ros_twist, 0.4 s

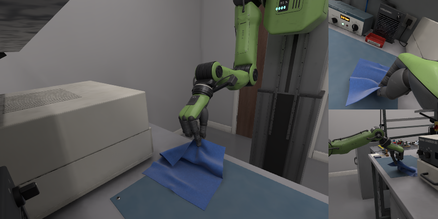R 562 -68 931, 6 22 -97, 100 -7 5, 0, tips 14 38 125, 17 51 126, 6 45 65, -10 42 57. Camera 915 188 1182, -63 -71 -32, -73 68 -7

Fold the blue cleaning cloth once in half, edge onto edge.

twist: {linear: {x: -0.036, y: 0.003, z: -0.002}, angular: {x: 0.38, y: -0.01, z: -0.44}}
gripper: {position: 0.000}
thumb: {thumb_x: 0.000, thumb_y: 0.000, thumb_z: 0.000}
index: {index_x: 0.000, index_y: 0.000, index_z: 0.000}
middle: {middle_x: 0.000, middle_y: 0.000, middle_z: 0.000}
ring: {ring_x: 0.000, ring_y: 0.000, ring_z: 0.000}
